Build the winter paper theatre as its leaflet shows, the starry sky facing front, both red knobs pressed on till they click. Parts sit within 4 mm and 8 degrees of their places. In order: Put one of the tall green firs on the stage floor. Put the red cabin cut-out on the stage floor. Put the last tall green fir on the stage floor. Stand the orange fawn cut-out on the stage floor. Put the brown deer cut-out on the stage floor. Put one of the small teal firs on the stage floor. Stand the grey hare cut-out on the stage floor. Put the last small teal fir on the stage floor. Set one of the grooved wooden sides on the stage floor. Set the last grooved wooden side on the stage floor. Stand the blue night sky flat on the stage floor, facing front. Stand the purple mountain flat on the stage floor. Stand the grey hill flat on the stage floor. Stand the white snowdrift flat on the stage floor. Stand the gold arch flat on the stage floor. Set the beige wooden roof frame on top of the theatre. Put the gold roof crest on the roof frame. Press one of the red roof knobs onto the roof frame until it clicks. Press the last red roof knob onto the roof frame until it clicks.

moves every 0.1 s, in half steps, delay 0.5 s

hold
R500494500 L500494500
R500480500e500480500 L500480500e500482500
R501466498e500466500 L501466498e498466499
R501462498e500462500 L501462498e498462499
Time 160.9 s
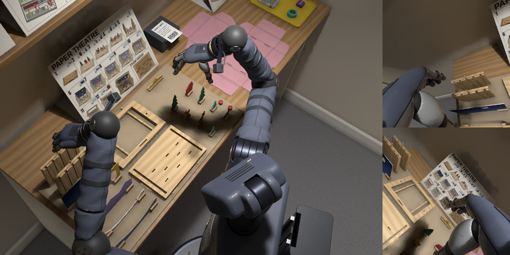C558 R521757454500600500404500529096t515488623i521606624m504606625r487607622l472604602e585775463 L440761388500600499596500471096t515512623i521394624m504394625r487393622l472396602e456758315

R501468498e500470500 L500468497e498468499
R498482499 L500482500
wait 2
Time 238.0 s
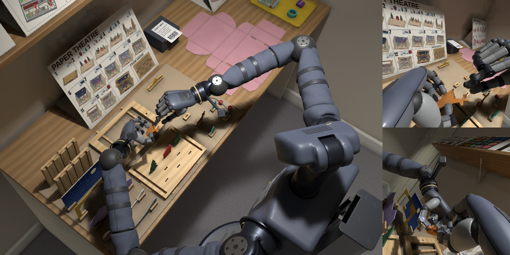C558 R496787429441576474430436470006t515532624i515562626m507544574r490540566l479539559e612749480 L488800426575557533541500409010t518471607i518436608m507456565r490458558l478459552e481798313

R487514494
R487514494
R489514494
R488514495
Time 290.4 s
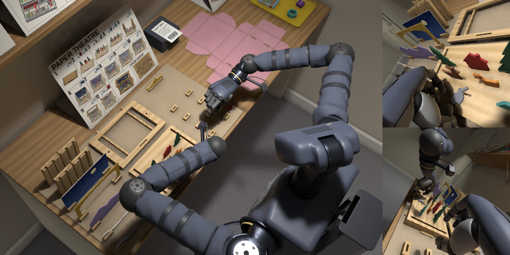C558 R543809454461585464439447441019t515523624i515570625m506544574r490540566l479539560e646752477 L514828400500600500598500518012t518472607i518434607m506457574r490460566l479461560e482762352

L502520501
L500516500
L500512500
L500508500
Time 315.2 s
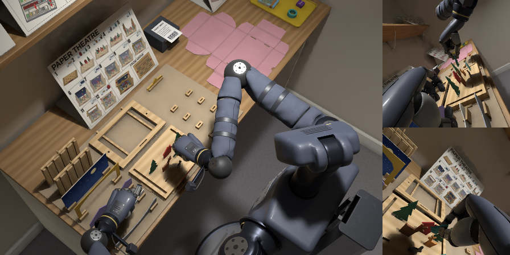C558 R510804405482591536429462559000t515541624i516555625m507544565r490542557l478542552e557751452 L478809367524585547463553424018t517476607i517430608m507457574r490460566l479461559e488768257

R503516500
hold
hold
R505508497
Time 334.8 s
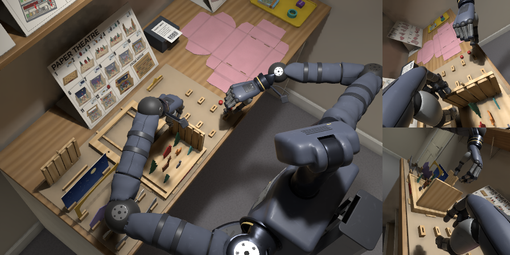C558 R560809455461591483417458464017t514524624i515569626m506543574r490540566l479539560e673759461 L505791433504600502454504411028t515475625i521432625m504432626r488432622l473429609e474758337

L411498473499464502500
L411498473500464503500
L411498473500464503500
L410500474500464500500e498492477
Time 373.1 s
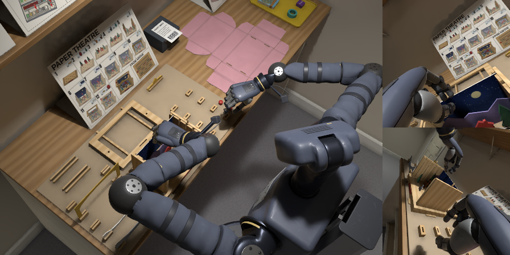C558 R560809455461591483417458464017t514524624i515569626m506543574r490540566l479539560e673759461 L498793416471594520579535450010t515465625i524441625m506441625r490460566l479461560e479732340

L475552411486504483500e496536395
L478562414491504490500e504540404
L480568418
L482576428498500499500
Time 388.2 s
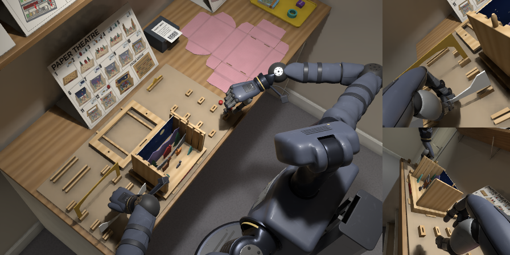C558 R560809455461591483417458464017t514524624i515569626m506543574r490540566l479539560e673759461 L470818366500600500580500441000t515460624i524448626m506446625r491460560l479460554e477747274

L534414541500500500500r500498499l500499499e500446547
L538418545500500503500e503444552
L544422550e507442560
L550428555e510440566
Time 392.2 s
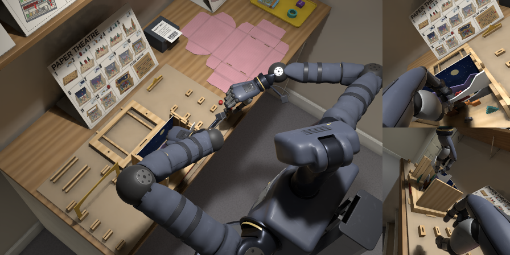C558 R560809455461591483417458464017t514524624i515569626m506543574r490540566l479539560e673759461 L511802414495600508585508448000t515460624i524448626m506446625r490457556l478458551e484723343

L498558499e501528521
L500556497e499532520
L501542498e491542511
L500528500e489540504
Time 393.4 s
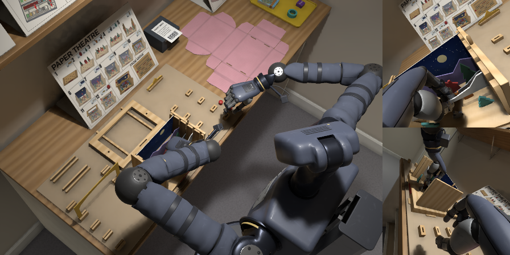C558 R560809455461591483417458464017t514524624i515569626m506543574r490540566l479539560e673760461 L511818414494600507585508447000t514461624i524448626m506446625r490457556l478458551e482737348

L500496500t501500500i499498499r500503505l501502506
L500482500r500501506l500500504
L501466498l500500502
L501458498r500499503l500500502
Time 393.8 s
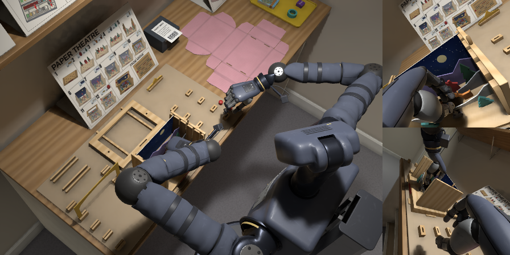C558 R560809455461591483417458464017t514524624i515569626m506543574r490540566l479539560e673759461 L511818414494600507585509447005t514464624i524445626m506443625r490457556l478458551e482737348

L498452499r500500502e503466484
L491444495r500500502
L479436491498502499500l500500501
L455440476
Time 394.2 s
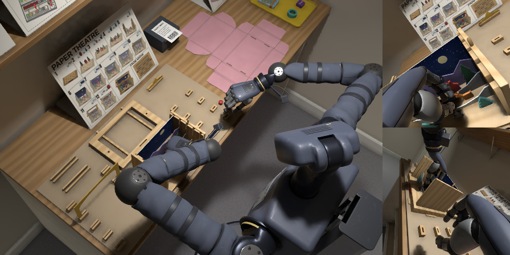C558 R560809455461591483417458464017t514524624i515569626m506543574r490540566l479539560e673759461 L511817414494600507585509448007t515464624i524442625m506442625r490460562l478460556e482736348

L431450464498502499500t500504500i500496500m500496500l501500501e475478411
L416466457497504497500e475486401
L412480453e478498398
L411488454497502497500l500501501e481510404
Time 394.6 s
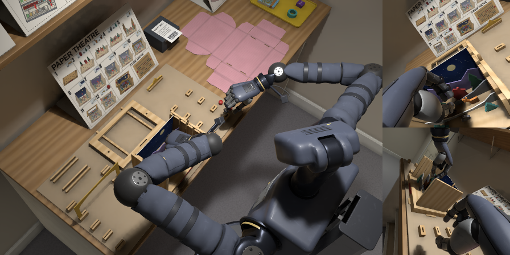C558 R560809455461591483417458464017t514524624i515569626m506543574r490540566l479539560e673760461 L511806413494600507585509448007t515464624i523442625m506442625r490460565l478460558e482729344

L412494455e486516408
L411500454498502499500e491522414
L411504454497504500500e496522421
L409508453497504500500e499524426
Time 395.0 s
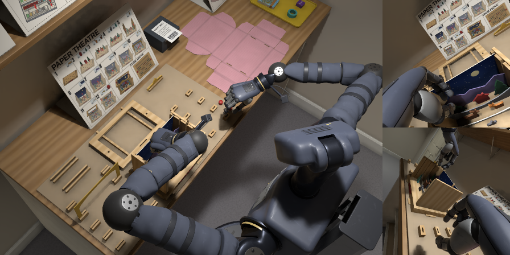C558 R560809455461591483417458464017t514524624i515569626m506543574r490540566l479539560e673759461 L497795406496600505584506446012t515467624i523439625m506439625r490459566l479460559e477724325

L412510453498502499500e503524434
L413516454497502497500e503524443
L415520455e504524454
L425526461498502499500
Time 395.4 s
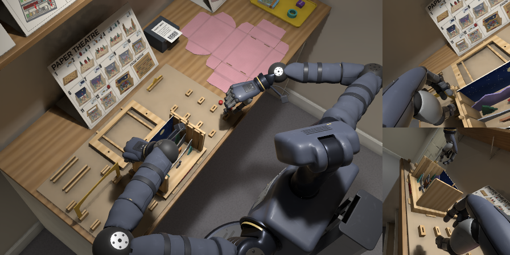C558 R560809455461591483417458464017t514524624i515569626m506543574r490540566l479539560e673759461 L478794396498600504583504444014t515468624i523438625m506438625r490459566l479461560e474727305

L443528471498502499500
L469518484
hold
hold
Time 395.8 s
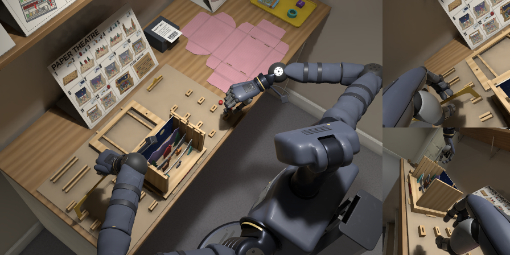C558 R560809455461591483417458464017t514524624i515569626m506543574r490540566l479539560e673759461 L458796385499600501581502442014t515468624i523438625m506438625r490459566l479461560e474733290

hold
L500500500
hold
L500508500
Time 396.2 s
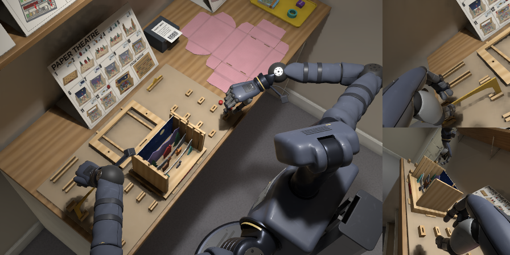C558 R560809455461591483417458464017t514524624i515569626m506543574r490540566l479539560e673760461 L445801379500600500581500441014t515468624i523438625m506438625r490459566l479461560e475737285

L502520501
L502530501500502500500
L500534500
L498526499
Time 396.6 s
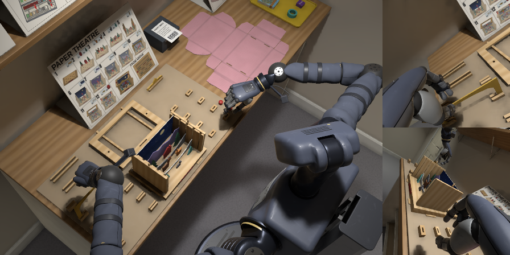C558 R560809455461591483417458464017t514524624i515569626m506543574r490540566l479539560e673760461 L445801379500600500581500441014t515468624i523438625m506438625r490459566l479461560e475737285

hold
hold
Lt500497500i500503500m500504500
Lt500496500i500504500m500505500
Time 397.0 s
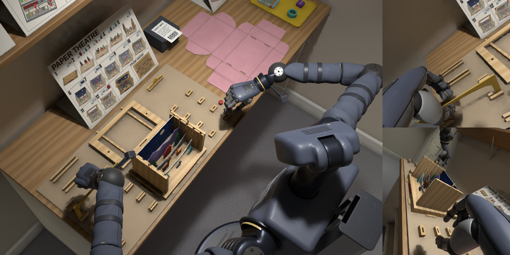C558 R560809455461591483417458464017t514524624i515569626m506543574r490540566l479539560e673760461 L446806379500600500580500440014t515468624i523438625m506438625r490459566l479461560e474739285

Lt500496500m500505500
Lt500496500i500504500m500505500
Lt500496500i500504500m500505500
Lt500496500i500504500m500505500
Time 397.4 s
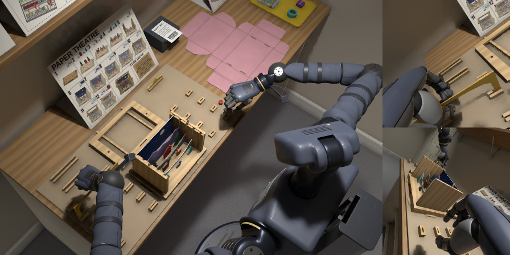C558 R560809455461591483417458464017t514524624i515569626m506543574r490540566l479539560e673760461 L445808379500600500580500440014t515468624i523438625m506438625r490459566l479461560e474740285

Lt500496500i500504500
Lt500499500m500502499
Lt500495498i500501499m500503498l500500499
Lt501491496i499502498m499505497r500500497l501500497
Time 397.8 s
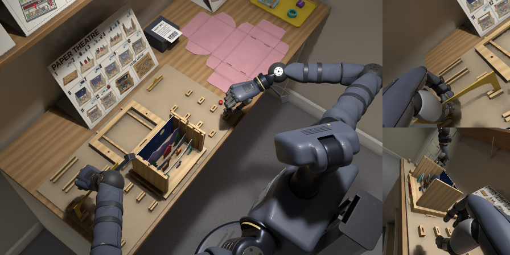C558 R560809455461591483417458464017t514524624i515569626m506543574r490540566l479539560e673760461 L445808379500600500580500440003t515462624i524443625m506445626r490459566l479461560e474740285

hold
L502490501r500500497l501499497
L503480500t501492498m500505498r500500497l501500497
L501476498l500500498e504482498
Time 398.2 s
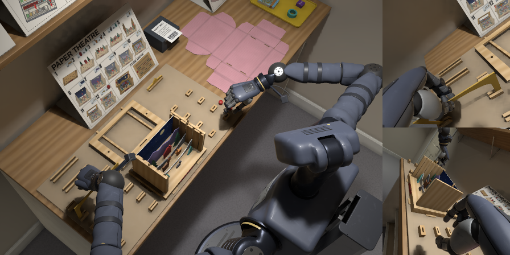C558 R560809455461591483417458464017t514524624i515569626m506543574r490540566l479539560e673760461 L445808379500600500580500440000t515462625i524447625m506447626r490459566l479461560e474740285

L497476500r500500497l500500498e503482503
L491470508
L485462518r499500497l500499498
L486442538499500502500
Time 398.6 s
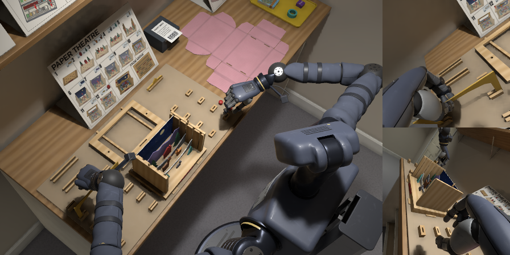C558 R560809455461591483417458464017t514524624i515569626m506543574r490540566l479539560e673760461 L446807379500600500580500440000t515460624i523447624m506447626r490460563l479461556e474740285

L498424556
L521418562500500503500i499504499r500499499l500499499
L545422558e507454550
L563430552500500503500e512450549
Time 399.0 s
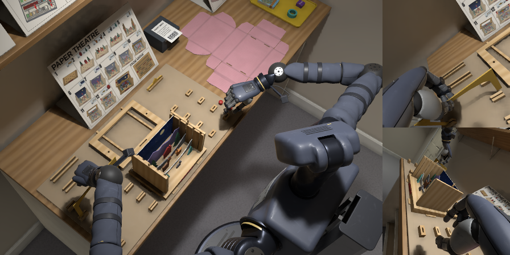C558 R560809455461591483417458464017t514524624i515569626m506543574r490540566l479539560e673759461 L444801380500600500580500440000t515460624i523446625m506448626r491460559l479461554e475737286

L574438549t500492497r500499499l500499499e514454546
L584446543e515458544
L589450540e518460544
L594456534500500503500i500503499r500499499e521460544
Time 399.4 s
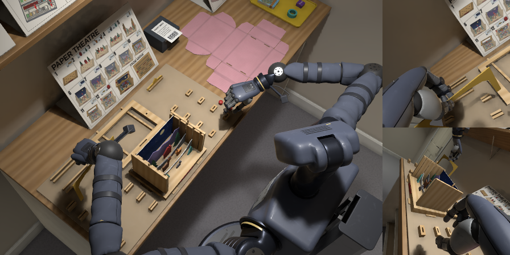C558 R560809455461591483417458464017t514524624i515569626m506543574r490540566l479539560e673759461 L446785392499600500580501440000t515460624i523446625m506448626r490459557l478459552e474730295

L597460531e524460543
L602468525e527460543
L604474519500502500500e529460543
L606480513e532462540
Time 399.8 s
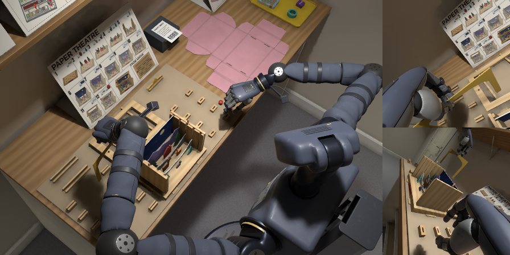C558 R560809455461591483417458464017t514524624i515569626m506543574r490540566l479539560e673759461 L463771402497600500580502440000t515460624i523446625m506448626r490458556l478458551e477720305

L607490506500500503500
L606502492
L598514480
L568530478
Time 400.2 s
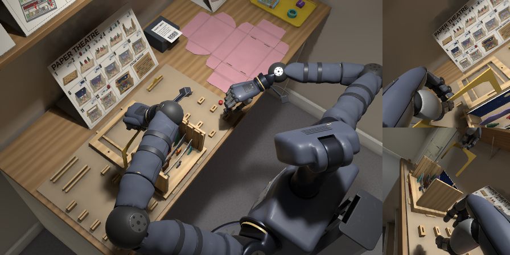C558 R560809455461591483417458464017t514524624i515569626m506543574r490540566l479539560e673759461 L485763409496600501580504440000t515460624i524446625m506448626r490457556l478458551e482711315

L537536484e510494516
L512526492
L501508498
hold
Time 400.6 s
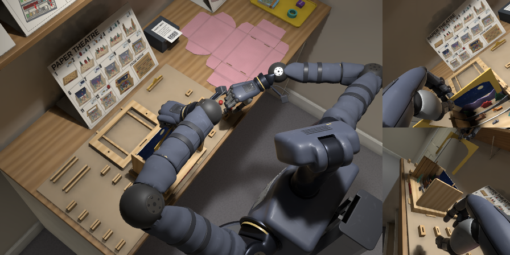C558 R560809455461591483417458464017t514524624i515569626m506543574r490540566l479539560e673759461 L508762409494600501580506440000t515460624i524446625m506448626r490457556l478458551e490703323

hold
L497500500500512500500
L494502501502520501500
L494500498502514501500
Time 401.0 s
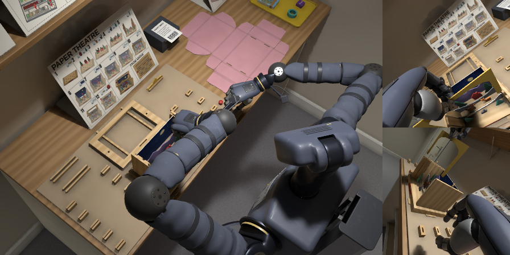C558 R560809455461591483417458464017t514524624i515569626m506543574r490540566l479539560e673759461 L516768406494600501580506440000t515460624i524446625m506448626r490457556l478458551e492701327

hold
hold
L502500501
L502502501
L500508500
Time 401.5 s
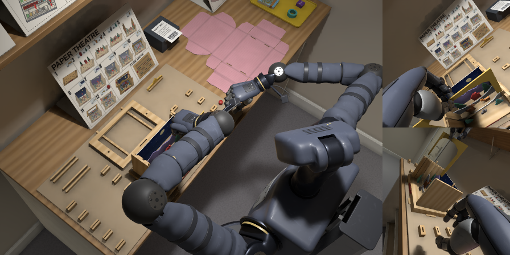C558 R560809455461591483417458464017t514524624i515569626m506543574r490540566l479539560e673759461 L515768406494600502574506433000t515460624i524446625m506448626r490457556l478458551e490703324

L498514499
L500514500
L502512501
L503508503
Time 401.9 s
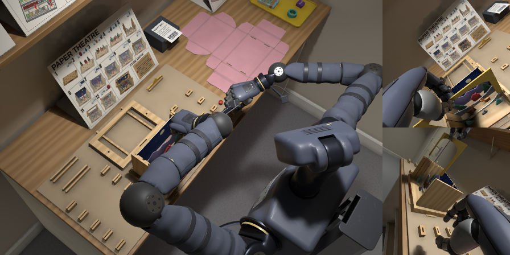C558 R560809455461591483417458464017t514524624i515569626m506543574r490540566l479539560e673759461 L515768406493600502574506433000t515460624i524446625m506448626r490457556l478458551e490703324

L503504505
L502504504501500498500
L500506497503500497500
L497510495
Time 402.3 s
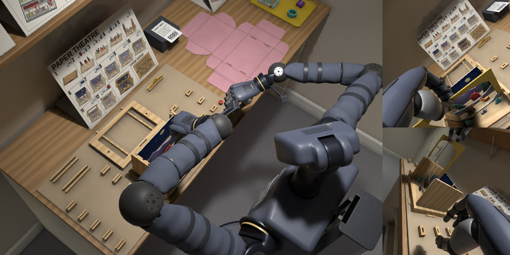C558 R560809455461591483417458464017t514524624i515569626m506543574r490540566l479539560e673759461 L515770406493600502574506433000t515460624i524446625m506448626r490457556l478458551e489704325

L497512495504500498500
L498514496
L498514499500500500500
L500508500
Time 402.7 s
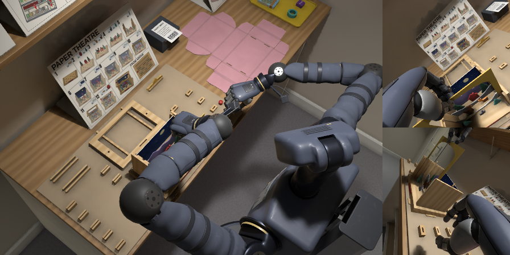C558 R560809455461591483417458464017t514524624i515569626m506543574r490540566l479539560e673759461 L516772407494600502574506433000t515460624i524446625m506448626r490457556l478458551e489704326

L500502500
hold
hold
Rt500499500i500502500m500500501
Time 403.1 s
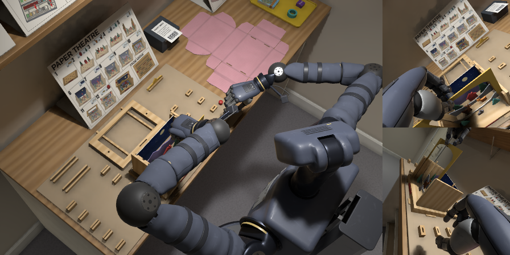C558 R560809455461591483417458464017t514524624i515569626m506543574r490540566l479539560e673759461 L515775406495600505574507433000t515460624i524446625m506448626r490457556l478458551e487706325

Rt500491501i500511501m499501510
Rt500479501i501523501m498512532
Rt501470500i504526500m498541547
Rt501473497i508523497m500554537
Ri507514497m502547515
